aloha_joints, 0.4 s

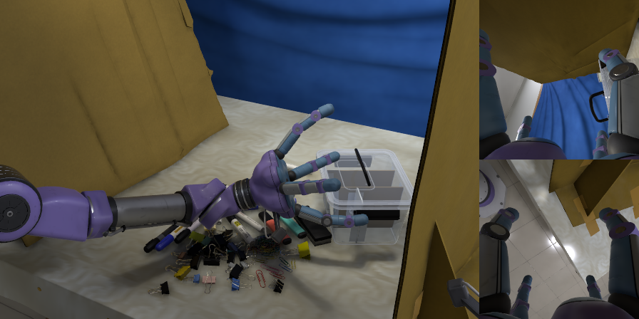R joints 0 57 104 94 -96 94, 536 -473 143, 26 17 -95, 59 -81 2, 195, tips 0 -110 179, 109 0 179, 0 109 179, -109 0 179. L joints 26 -11 47 141 -61 -95, 773 -43 202, 66 -66 36, -2 -49 -87, 195, tips 0 109 179, 146 0 158, 0 -110 179, -146 0 158. Camera 57 -548 708, 58 64 -50, 74 -67 0
[0.452, -0.186, 0.817, 2.456, -1.073, -1.654, 1.00, 0.000, 0.109, 0.179, 0.146, 0.000, 0.158, 0.000, -0.110, 0.179, -0.146, 0.000, 0.158, -0.007, 1.001, 1.810, 1.636, -1.669, 1.641, 1.00, 0.000, -0.110, 0.179, 0.109, 0.000, 0.179, 0.000, 0.109, 0.179, -0.109, 0.000, 0.179]

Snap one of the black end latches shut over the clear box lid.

[0.465, -0.180, 0.793, 2.499, -1.091, -1.650, 1.00, 0.000, 0.109, 0.179, 0.146, 0.000, 0.157, 0.000, -0.110, 0.179, -0.146, 0.000, 0.158, -0.007, 1.001, 1.810, 1.636, -1.668, 1.641, 1.00, 0.000, -0.110, 0.179, 0.109, 0.000, 0.179, 0.000, 0.109, 0.179, -0.109, 0.000, 0.179]
